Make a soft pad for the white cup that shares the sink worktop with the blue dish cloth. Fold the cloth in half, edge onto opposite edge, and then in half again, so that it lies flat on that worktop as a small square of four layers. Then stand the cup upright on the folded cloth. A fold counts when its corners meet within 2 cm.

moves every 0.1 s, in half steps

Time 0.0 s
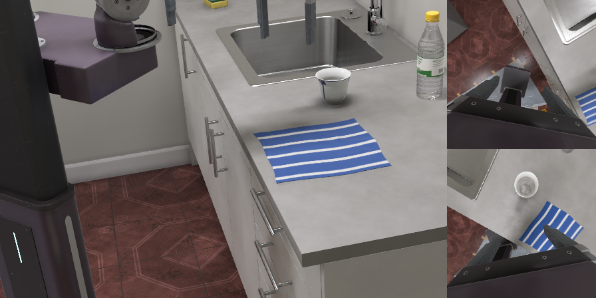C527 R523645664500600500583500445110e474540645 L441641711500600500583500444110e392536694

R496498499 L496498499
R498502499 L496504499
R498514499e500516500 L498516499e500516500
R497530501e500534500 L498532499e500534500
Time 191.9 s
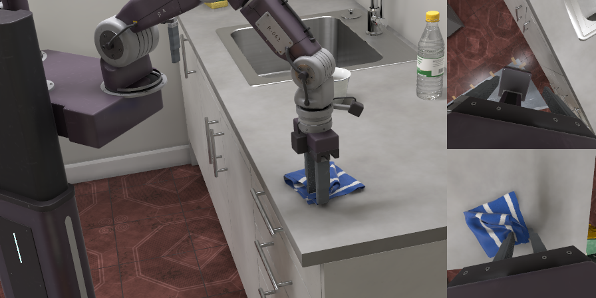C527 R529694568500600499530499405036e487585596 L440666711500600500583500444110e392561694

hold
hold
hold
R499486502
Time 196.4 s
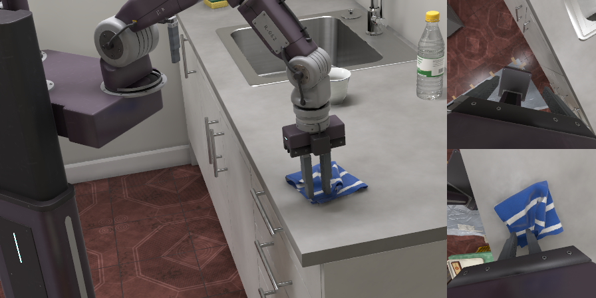C527 R529694572503600501597496525034e486584597 L440666711500600500583500444110e392561694

R509500505
R510498503498500499510
R511498504
R511498504500500500510
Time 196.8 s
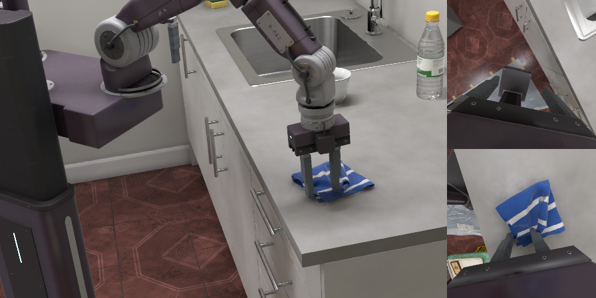C527 R532694572504600501597496525054e487585598 L440666711500600500583500444110e392561694

R509498505
R507498504
hold
hold
hold
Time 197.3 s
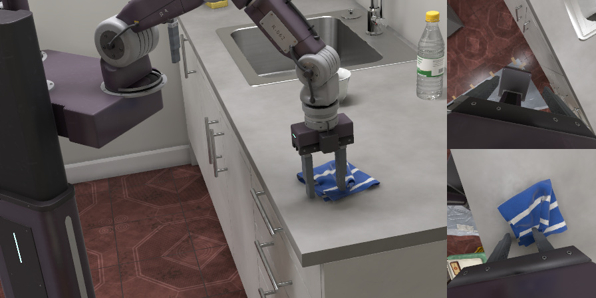C527 R533694573503600501597497525054e488586598 L440666711500600500583500444110e392561694

R497488501
R500478500501500498476
R512478502502498492500
R520484504504494489461
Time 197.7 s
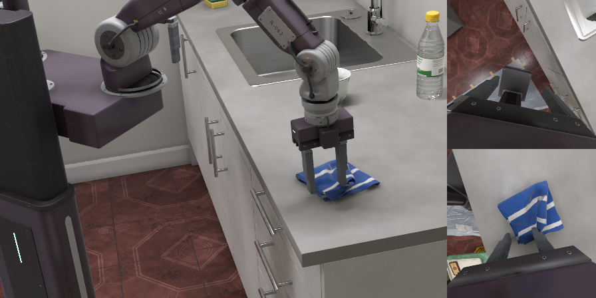C527 R534691573506600502596494526052e487584598 L440666711500600500583500444110e392561694

R522494505502494488500
R518504502501496490500
R510512503
R502514501
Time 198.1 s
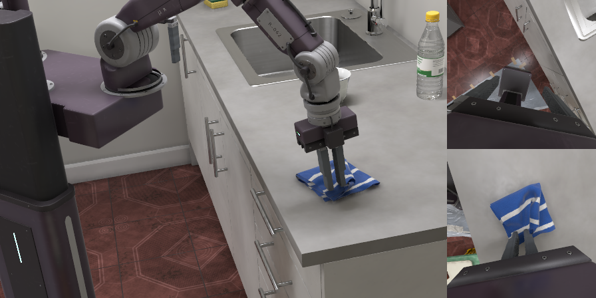C527 R538692573512599503595488529015e487584598 L440666711500600500583500444110e392561694

R497508501501500498500
R497502501
hold
hold
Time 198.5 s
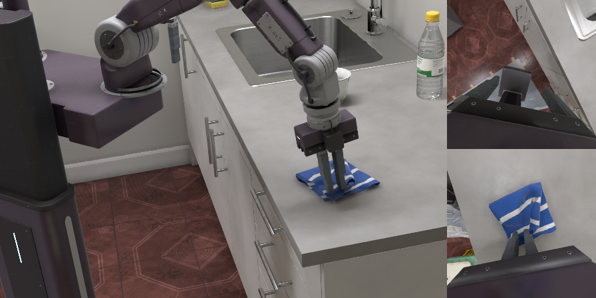C527 R538693573513599504595487528015e487585597 L440666711500600500583500444110e392561694

hold
hold
R499498502
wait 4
R497502501499500502500
R497504501
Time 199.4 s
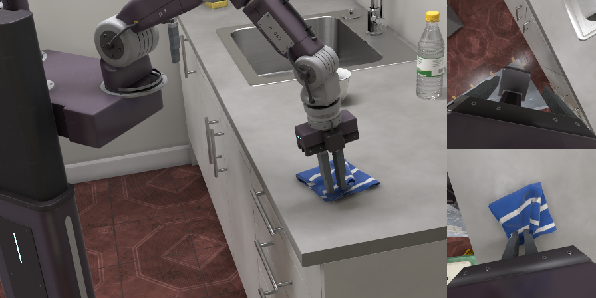C527 R538694574512599503595488529015e487585597 L440666711500600500583500444110e392561694

R499504502
hold
R497502501
R501502503499500502509
R505502504498500506500
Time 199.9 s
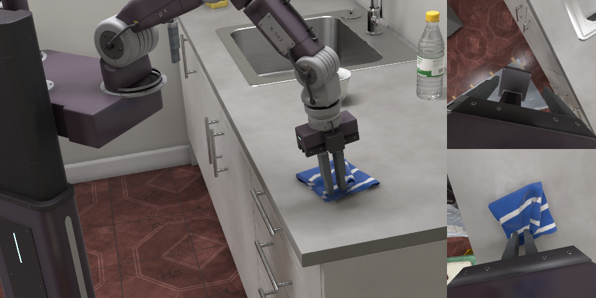C527 R538694574511599503595488529016e488586597 L440666711500600500583500444110e392561694

R509502505498500506517
R510502503498500506500
R509502505501500504509
R510502503499500504500
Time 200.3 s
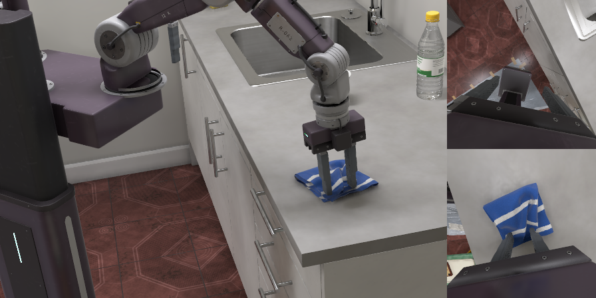C527 R540694574507600502596493529042e490589598 L440666711500600500583500444110e392561694

R510502503499500504509
R509502505
R507502504
hold
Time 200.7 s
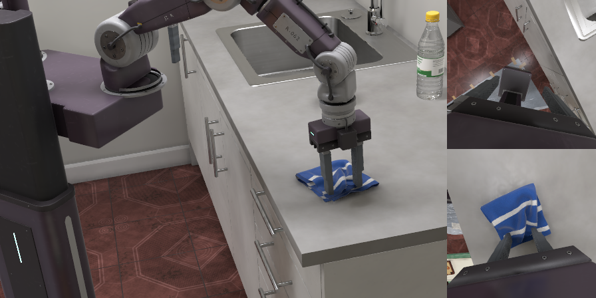C527 R542694575505600501596495529051e492591599 L440666711500600500583500444110e392561694

hold
hold
R499490502500500500500
R499482502
R499470504500502500500
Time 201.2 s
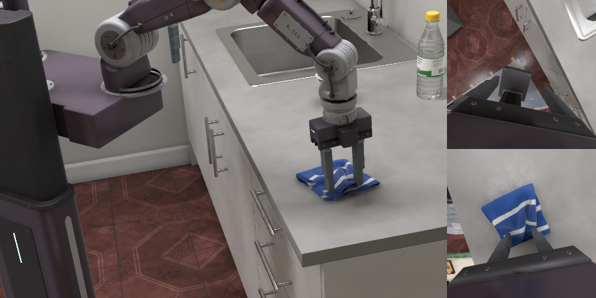C527 R543692575505600501596495529051e492590599 L441666711500600500583500444110e392561694

R493464508500508500497
R488470517500522500500
R485482527500536500500
R481492532500544500500
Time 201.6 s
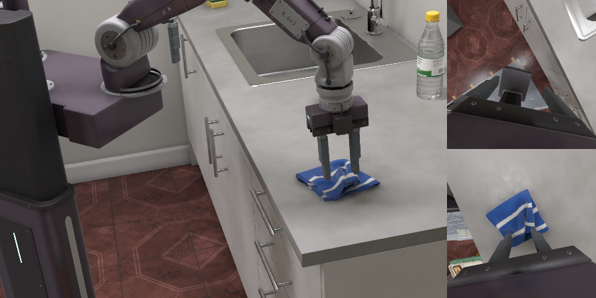C527 R541687578505600500599495514048e489584602 L440666711500600500583500444110e392561694

R481496534500544500500
R485496527502536501500
R490496518502524501500
R493498508
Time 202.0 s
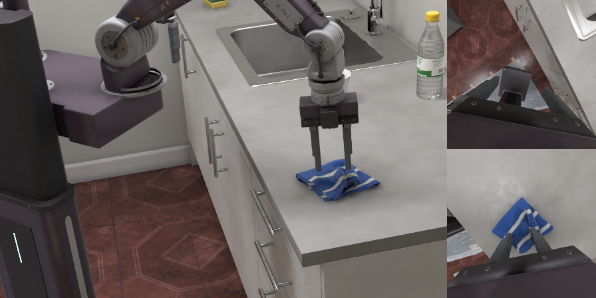C527 R538687583505600500599495488048e488580605 L441666711500600500583500444110e392561694

hold
R497498501500500500500
hold
hold
R503502503499500502505
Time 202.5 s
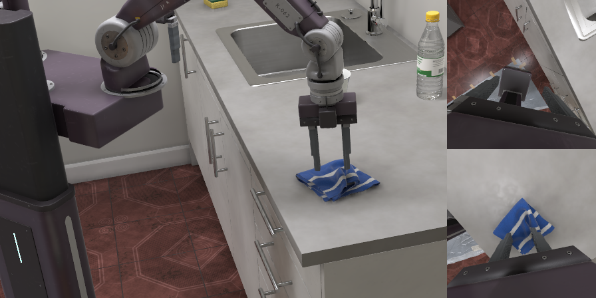C527 R538687584505600500599495487048e488580605 L441666711500600500583500444110e392561694

R505508504499500502506
R503514503
R501516503
R499516502
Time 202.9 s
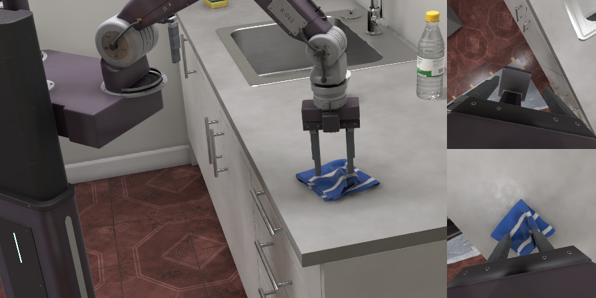C527 R539689584504600499599496487054e490582605 L441666711500600500583500444110e392561694

R496516501
R496514501
R497512501
R497506501
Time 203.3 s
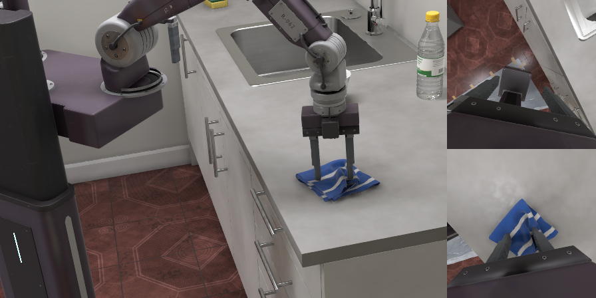C527 R539693584504600499599496487054e491584605 L440666711500600500583500444110e392561694

hold
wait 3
R497500501
R498504499500498500500
R498506499
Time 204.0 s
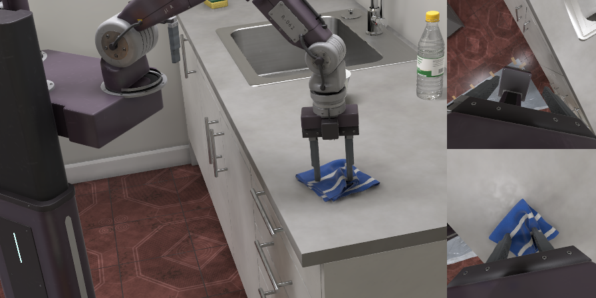C527 R538694584504600499599496487054e491585605 L441666711500600500583500444110e392561694

R498504499
R497502501
R497504501
R500504500500500500507
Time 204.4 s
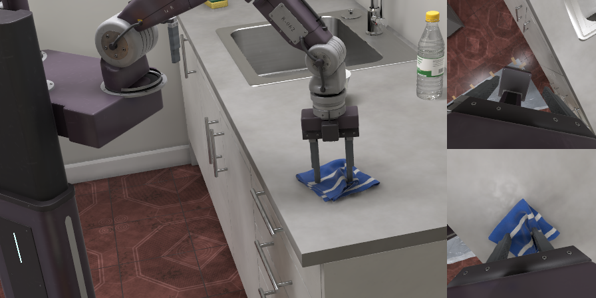C527 R538694584504600499599496488054e491585605 L440666711500600500583500444110e392561694

R504502499
R506502500500500500514
R506504500
R506502500500500500507
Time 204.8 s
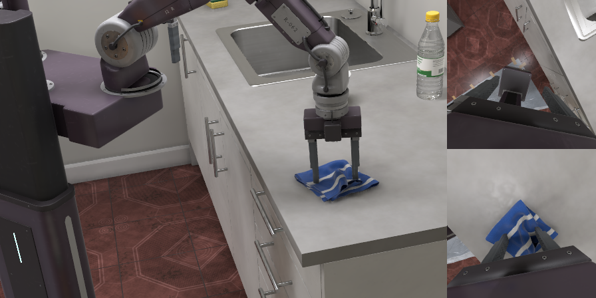C527 R540694584503600500599497488068e492586605 L440666711500600500583500444110e392561694

R508502501
R508502501500500500507
R508502501
R506502500
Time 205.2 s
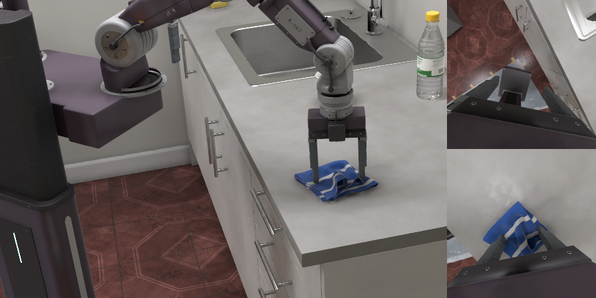C527 R541694584502600500599498488082e493588605 L440666711500600500583500444110e392561694

hold
hold
hold
R499492502500500500500
R499482502
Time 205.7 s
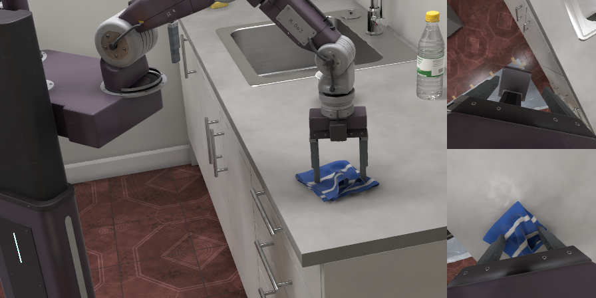C527 R542694584502600499599498488082e493588605 L440666711500600500583500444110e392561694

R499466502
R497454501501500498491
R493456496501494498500
R489466490501488498479
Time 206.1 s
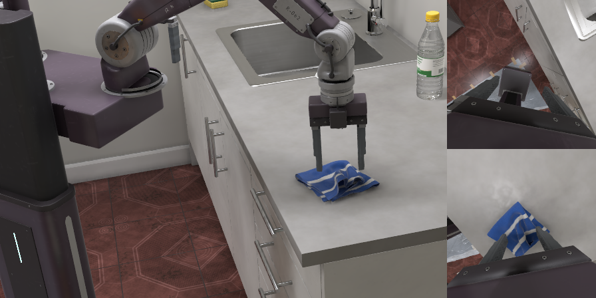C527 R542686584503600500599497489073e490584605 L440666711500600500583500444110e392561694

R486478485501482498500
R483490482501478498489
R485494482499478497500
R487496487499482497500
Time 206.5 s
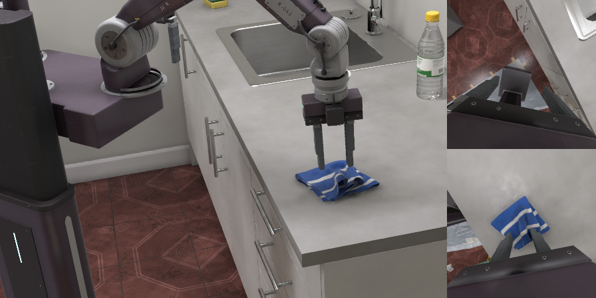C527 R539684580504600500600496502046e488581604 L441666711500600500583500444110e392561694

R492496493500490500500
hold
hold
hold
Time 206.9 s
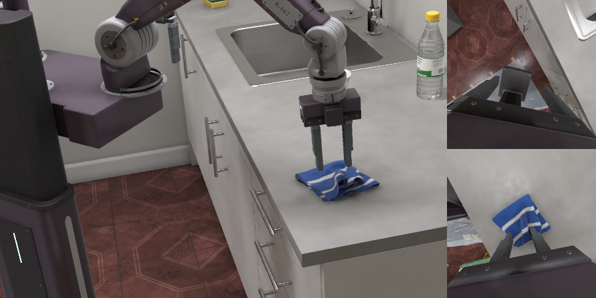C527 R538683579504600501600496508046e487581603 L440666711500600500583500444110e392561694

R501506503500500500503
R503516503500500500504
R501524503
R499528502
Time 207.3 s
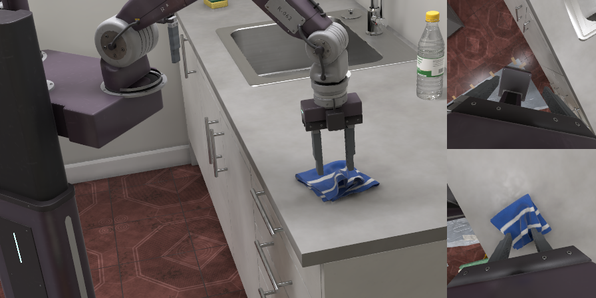C527 R539686579504600501600496508050e488583603 L440666711500600500583500444110e392561694

R497528503
R496526501
R496520501
R496516501
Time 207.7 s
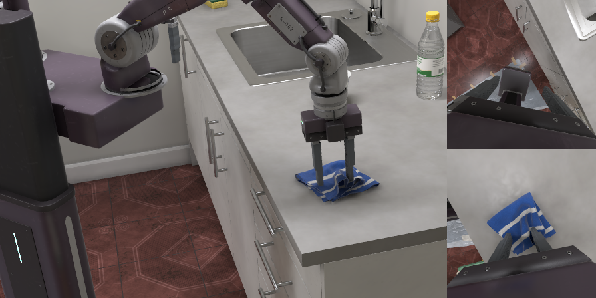C527 R538692579504600501600496508050e490585602 L441666711500600500583500444110e392561694

R497508501
hold
hold
R497498501498500499497
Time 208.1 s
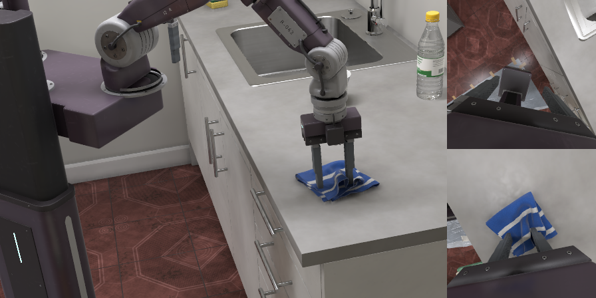C527 R538694579504600500600496508050e490586602 L441666711500600500583500444110e392561694

R497502501498500499509
R500504500
R500504500
hold
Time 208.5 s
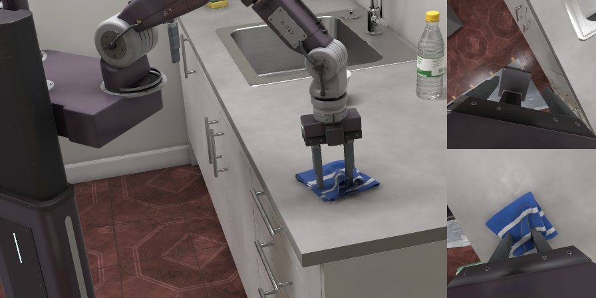C527 R538694579504600500600496508049e491586602 L440666711500600500583500444110e392561694

hold
R498504499500500500507
R502504501
R504502501499500502508
